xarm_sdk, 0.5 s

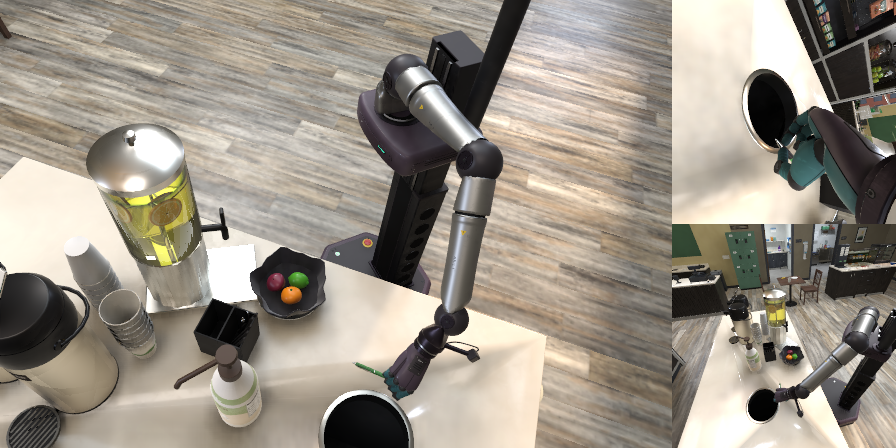R 354 597 73, 25 -28 -93, 75 66 0, 0, tips 18 35 106, 19 55 108, 7 44 68, -10 41 61, -22 41 55. Camera 735 869 1282, -30 -51 -81, -90 43 7
arm.set_servo_cartesian([353.9, 596.9, 72.6, 179.9, 21.9, 131.6])
arm.set_gripper_position(0)
arm.move_thumb(17.6, 34.9, 106.4)
arm.move_index(18.7, 55.0, 108.0)
arm.move_middle(6.7, 43.8, 67.6)
arm.move_ring(-10.3, 41.3, 60.6)
arm.move_little(-21.6, 40.7, 54.7)

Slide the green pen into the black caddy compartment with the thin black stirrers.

arm.set_servo_cartesian([374.6, 583.1, 111.2, 177.9, 17.4, 128.0])
arm.move_thumb(17.6, 37.1, 105.4)
arm.move_index(19.0, 53.0, 106.8)
arm.move_middle(6.6, 43.8, 67.2)
arm.move_ring(-10.5, 41.6, 60.6)
arm.move_little(-21.2, 40.6, 54.8)
